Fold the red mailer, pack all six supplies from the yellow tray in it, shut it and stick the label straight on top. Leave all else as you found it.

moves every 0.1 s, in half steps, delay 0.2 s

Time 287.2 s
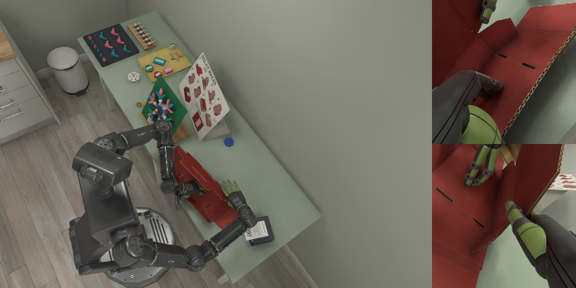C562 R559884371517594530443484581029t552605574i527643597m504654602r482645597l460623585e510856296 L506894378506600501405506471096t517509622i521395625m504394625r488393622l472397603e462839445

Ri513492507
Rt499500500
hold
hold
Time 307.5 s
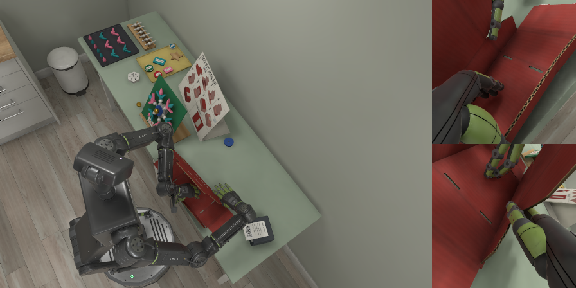C562 R553892370512597522429493570029t550605575i530645595m504654602r482645597l460623585e511855300 L499891373500600500404500471096t515513623i521395625m504396626r488393622l472397603e464840442

R494508495t503499500i500497504 L497498500
R494508495t502499500
R492506496t502499500i502497503 L498496501
Rt501500500i502496504 Le504492502
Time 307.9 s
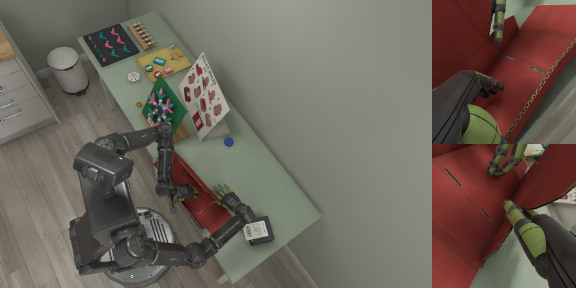C562 R552894370512597522429493570030t556604574i526644597m504654602r482645597l460623585e510857299 L498890372500600500404500471096t515513623i521395625m504394625r488393622l472397603e464841441

R496502498t499500500i503497503
Ri503499501 L497498500t501499500
Rt500500501i504499500
Rt498501500i504499500
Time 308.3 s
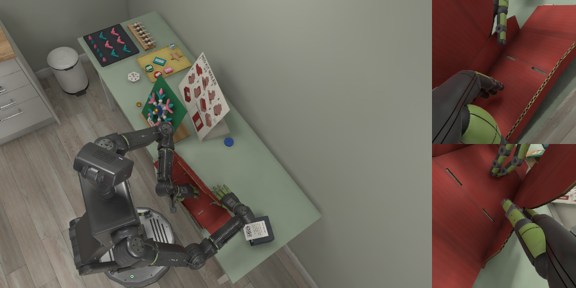C562 R552894369512597522429493570030t558603574i525642599m504654602r482645597l460623585e509858298 L498890373500600500404500471096t515513623i521395625m504394625r488393622l472397603e464840442

Rt498501500i505500500
Rt497501500i504500500
Ri504500500 Lt499500500
Ri504501499 L498498501
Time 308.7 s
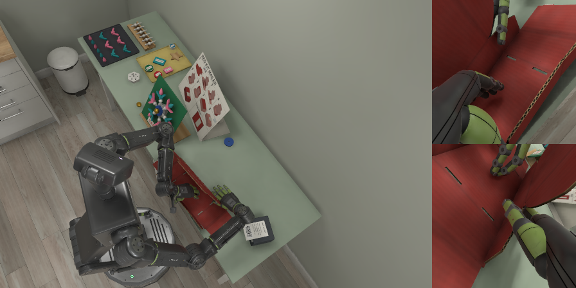C562 R552894369512597522429493570029t557604574i526642598m504654602r482645597l460623585e509858298 L498890373500600500404500471096t516512623i521395625m504394625r488393622l472397603e464840442

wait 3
Ri504501499
hold
Ri504501498
Rt500500501
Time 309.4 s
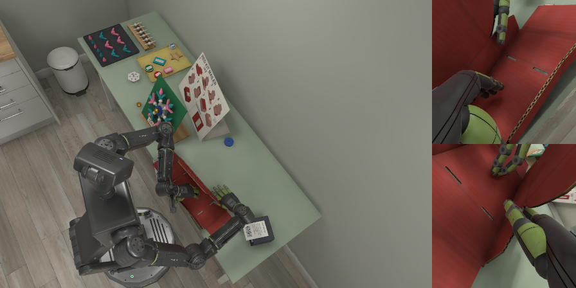C562 R552895369512597521429493570029t555604574i527643597m504654602r482645597l460623585e509858298 L498890373500600500404500471096t515512623i521395625m504394625r488393622l472397603e464840442

Ri504500499 Lt500499500
Ri504501498 Lt500498500
Rt500499501 Lt500497500
Rt500500501
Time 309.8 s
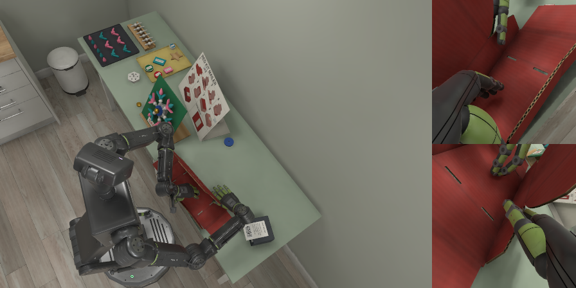C562 R552894369512597522429493570030t556604574i527643598m504654602r482645597l460623585e509858298 L498890373500600500404500471096t515512623i521395625m504394625r488393622l472397603e464840442

Rt499500500i504502497 Lt500500501
Ri504502496
Ri504502496 Lt499501500
Rt497501500i504502496
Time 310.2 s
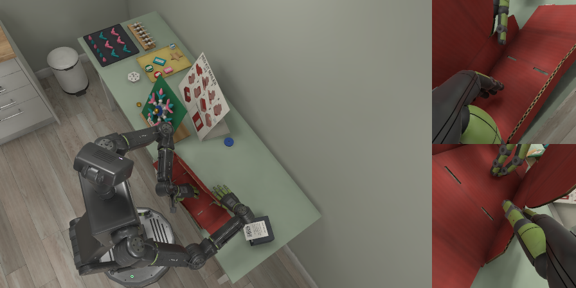C562 R552894369512597522429493570030t557603575i527643598m504654602r482645597l460623585e509858298 L498890373500600500404500471096t516510623i521395625m504394625r488393622l472397603e464840442

Rt496502500i504502494
Rt499501500i504503493 Lt500499500
Ri503504493
Ri503505492 Lt500498500
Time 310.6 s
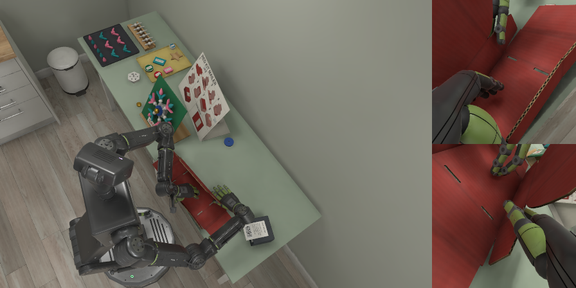C562 R552895369512597522429493570030t555604575i527644597m504654602r482645597l460623585e509858298 L498890373500600500404500471096t515512623i521395625m504394625r488393622l472397603e464840442

Rt499500500i502501498
Lt501497500
Rt500499500i501499502
Ri501499502 Lt500498501
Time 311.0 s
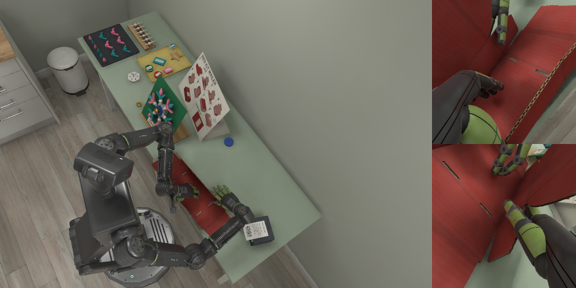C562 R552895369512597521429494570031t555604574i528647590m504654602r482645597l460623585e509858298 L498890373500600500404500471096t515511623i521395625m504394625r488393622l472397603e464840442

Rt499500500i501499502 Lt500498501
Rt500501500i501498503
hold
Rt501500500i501498503 Lt500499500
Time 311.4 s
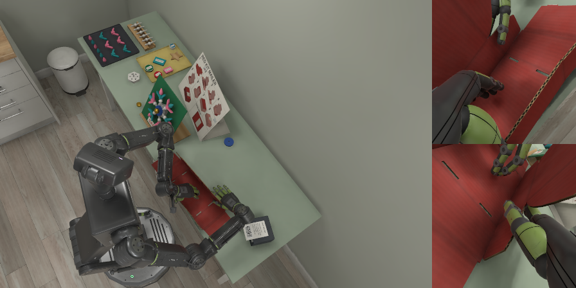C562 R552895369512597521429493570031t555603574i528646592m504654602r482645597l460623585e509858298 L498890373500600500404500471096t516509623i521395625m504394625r488393622l472397603e464840442

hold
Ri501499503
Ri500499502
Ri500498502
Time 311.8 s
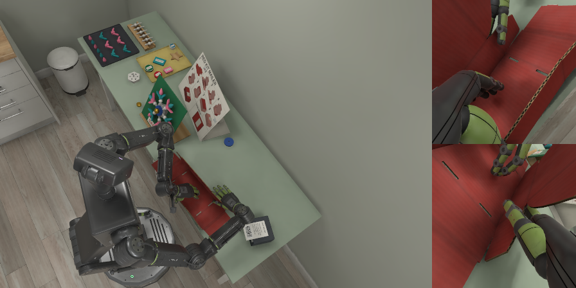C562 R552895369512597521429493570030t556604574i528644595m504654602r482645597l460623585e509858298 L498890373500600500404500471096t516508623i521395625m504394625r488393622l472397603e464840442

Ri500498502
Rt499500500
hold
Ri501500500
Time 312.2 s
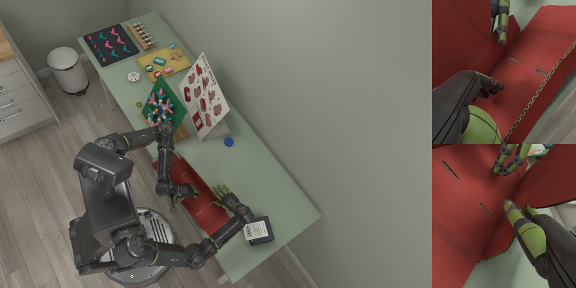C562 R552895369512597521429493570030t556604574i527643597m504654602r482645597l460623585e509858298 L498890373500600500404500471096t516508623i521395625m504394625r488393622l472397603e464840442

Rt499501500
Rt500501500
hold
Rt500499500
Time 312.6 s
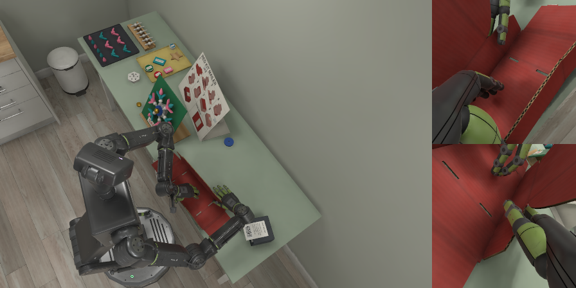C562 R552895369512597521429493570029t555604574i527643597m504654602r482645597l460623585e509858298 L498890373500600500404500471096t516508623i521395625m504394625r488393622l472397603e464840442

Rt498500500
Rt500500501
Ri501501499
Rt501500500
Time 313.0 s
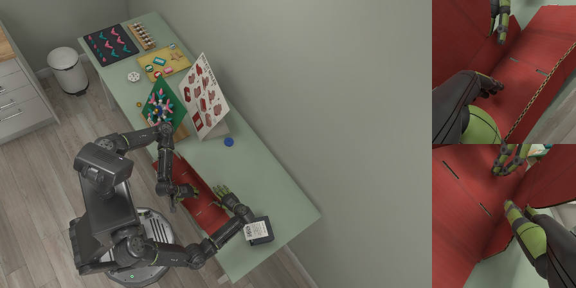C562 R552895369512597521429493570030t555604574i527643597m504654602r482645597l460623585e509858298 L498890373500600500404500471096t516508623i521395625m504394625r488393622l472397603e464840442

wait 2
Rt499500500
L496500498
Ri501499501 L493500493
Rt499501500 L486502488
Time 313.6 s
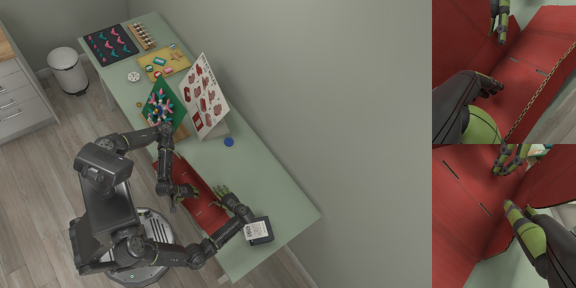C562 R552895369512597521429493570030t556604574i527644596m504654602r482645597l460623585e509858298 L498890373500600500404500471096t516508623i521395625m504394625r488393622l472397603e464840442

Rt501500500 L478506483t499503500
Rt499501500 L478508483t499504500
Ri502500500 L482512486t500504500
Rt499500500 L488514494
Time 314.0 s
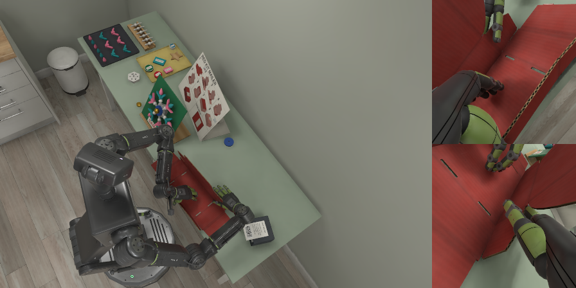C562 R552895369512597521429493570030t556604574i527643597m504654602r482645597l460623585e509858298 L495891370500600500404500471096t515510623i521395625m504394625r488393622l472397603e465841440

Rt501500500 L493514497
Rt499500500i501500500 L496516498
L497514500
L496510501
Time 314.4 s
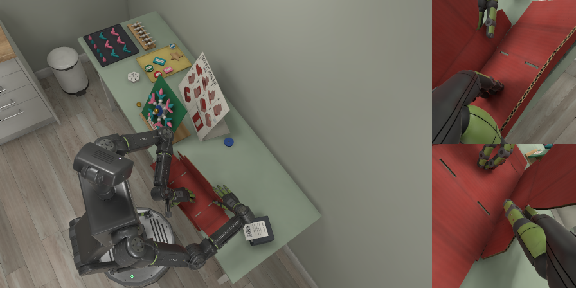C562 R552895369512597521429493570030t556604574i528643597m504654602r482645597l460623585e509857298 L493894368500600500404500471096t515513623i521395625m504394625r488393622l472397603e465844438

L497510500
Rt499500501
Lt500498501
Lm501501502
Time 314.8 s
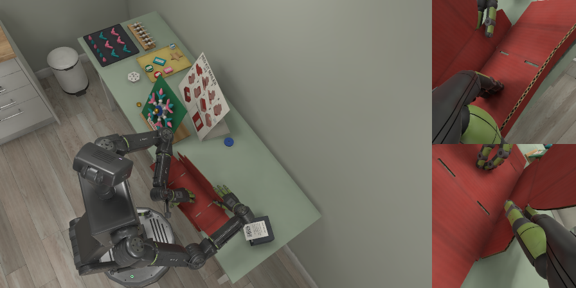C562 R552895369512597521429493570029t555604574i527643597m504654602r482645597l460623585e509857298 L493895368502600500404502471096t515513623i521395625m504393624r488393622l472397603e464845437

Rt500501500i500500499 L498508501
hold
R499496498t501500500
R499490498
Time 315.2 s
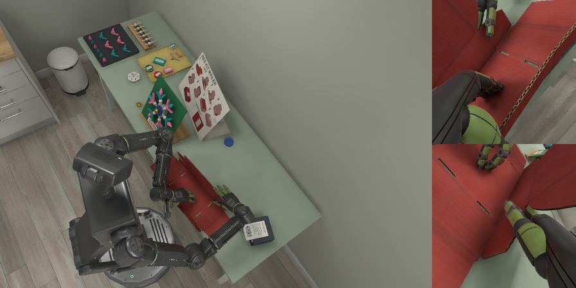C562 R552895369512597521429493570029t555604575i527643597m504654602r482645597l460623585e509857298 L493895368502600500404502471096t515512623i521395625m504393625r488393622l472397603e464845437

R497484500t501500500i501501499
R494478499t501500500i501502499
R493478497
R495480496i500500501
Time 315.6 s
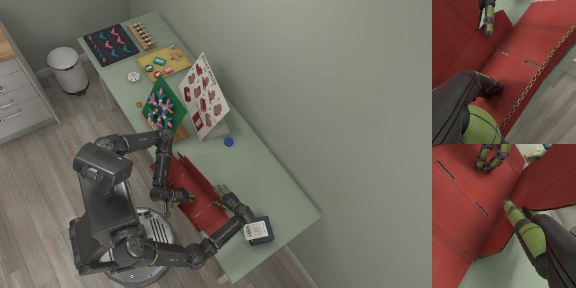C562 R551893369512597521429494570030t557604575i527643596m504654602r482645597l460623585e510857298 L493895368502600500404502471096t515512623i521395625m504393625r488393622l472397603e464845437

R491486494t499500500i500500499 Lt501499500
R489494491i501500500 Lm501501501
R487500489i501499501
R489500488
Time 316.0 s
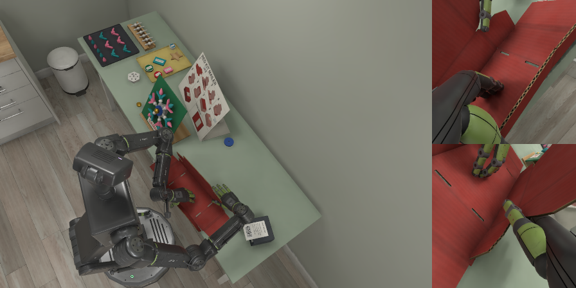C562 R550889368512597521429494570030t556604575i526644597m504654602r482645597l460623585e510857296 L493895368502600500404502471096t515511623i521395625m504394625r488393622l472397603e464845437

R486502488i501500499
R485506489
R485508489i503501497 Lt500499500
R485508489i504502497
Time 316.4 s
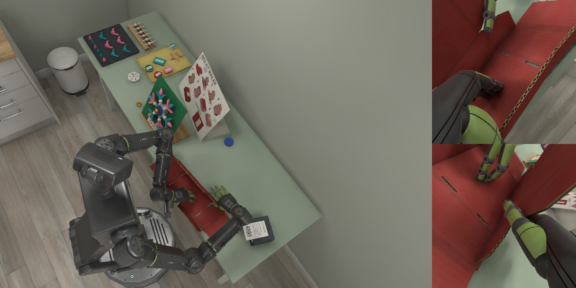C562 R547890366512597522429493570030t556604575i524642599m504654602r482645597l460623585e508859294 L493895368502600500404502471096t516511623i521395625m504394625r488393622l472397603e464845437

R486512490
R487514492i506502496 Lt500498500
R487514492i507502496 Lm500500501
R488516494i507502496
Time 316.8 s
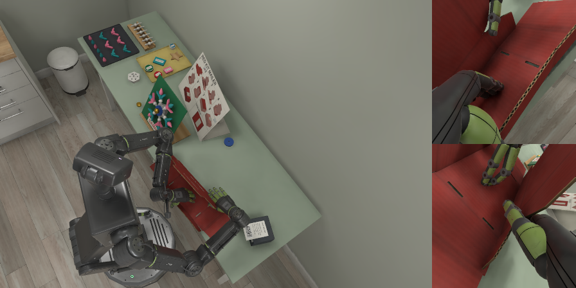C562 R545891364512597522430492571030t556604575i521643598m504654602r482645597l460623585e506861291 L493894368503600501404503471096t516510623i521395625m504394625r488393622l472397603e464845437

R488516494i509502495
R488516494i510502495
R489512495i512503494
R492510496i511501496
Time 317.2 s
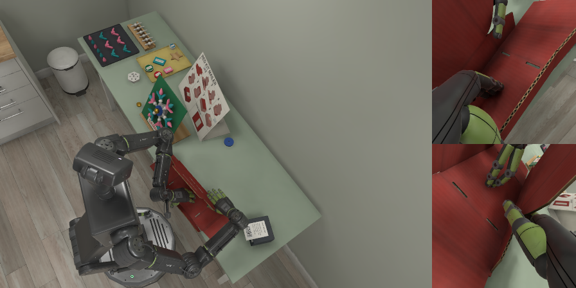C562 R544893363511597522430492571031t556604575i521645595m504654602r482645597l460623585e505862289 L493895368503600500404503471096t515509623i521395625m504394625r488393622l472397603e464845437

R492506496i511500498
Ri512499499
Ri512499501 Lt501499500
Ri513499502
